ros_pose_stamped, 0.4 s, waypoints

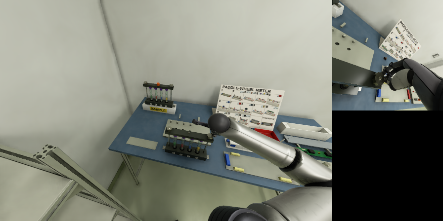R 346 -399 1056, 0 0 -100, 41 -91 1, 0, tips 8 41 100, 22 47 104, 4 46 104, -8 36 47. Base. Head -24 40. Camera 125 -43 1511, 70 -31 -64, -41 -91 -1
pose: {position: {x: 0.3458, y: -0.3992, z: 1.0557}, orientation: {x: 0.978, y: 0.208, z: 0.002, w: 0.002}}
gripper: {position: 0.0000}
thumb: {thumb_x: 0.0079, thumb_y: 0.0411, thumb_z: 0.0997}
index: {index_x: 0.0220, index_y: 0.0472, index_z: 0.1043}
middle: {middle_x: 0.0045, middle_y: 0.0455, middle_z: 0.1043}
ring: {ring_x: -0.0082, ring_y: 0.0364, ring_z: 0.0471}
base: {forward: 0.0000, left: 0.0000, turn_left: 0.000}
head: {pan: -0.420, tilt: 0.696}

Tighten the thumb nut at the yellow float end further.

pose: {position: {x: 0.3473, y: -0.3956, z: 1.0566}, orientation: {x: 0.978, y: 0.209, z: 0.003, w: 0.002}}
thumb: {thumb_x: 0.0156, thumb_y: 0.0589, thumb_z: 0.0907}
index: {index_x: 0.0168, index_y: 0.0324, index_z: 0.0986}
middle: {middle_x: 0.0040, middle_y: 0.0309, middle_z: 0.0966}
ring: {ring_x: -0.0082, ring_y: 0.0365, ring_z: 0.0472}
base: {forward: -0.0002, left: 0.0002, turn_left: 0.000}
